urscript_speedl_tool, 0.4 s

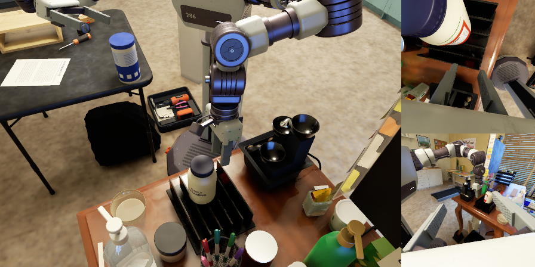R -292 418 766, 89 12 -43, -37 -34 -86, 104. L 51 637 475, -2 98 -19, -38 16 91, 44. Camera 1651, 0 75 66, 100 0 0

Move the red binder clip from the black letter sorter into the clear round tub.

speedl(in_tool([0.000, 0.000, -0.001, 0.00, 0.00, 0.00]), a=5) # right
rq_move(0) # right
speedl(in_tool([0.009, 0.000, 0.023, -0.01, -0.21, -0.10]), a=5) # left
rq_move(148) # left
